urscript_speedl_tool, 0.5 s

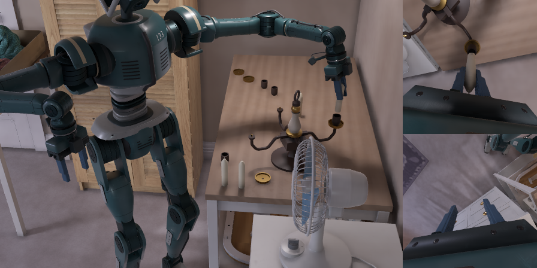R -384 858 1154, 7 100 -6, 58 1 81, 60. L 459 865 1566, 20 97 -16, 61 0 79, 21. Base. Camera 1940, -2 54 84, 100 3 0

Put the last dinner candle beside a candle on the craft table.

speedl(in_tool([0.000, 0.000, 0.000, 0.00, 0.00, 0.00]), a=5) # right
rq_move(115) # right
speedl(in_tool([0.035, 0.045, -0.010, 0.00, 0.00, 0.00]), a=5) # left
rq_move(212) # left
set_base([0.000, 0.000, 0.000])
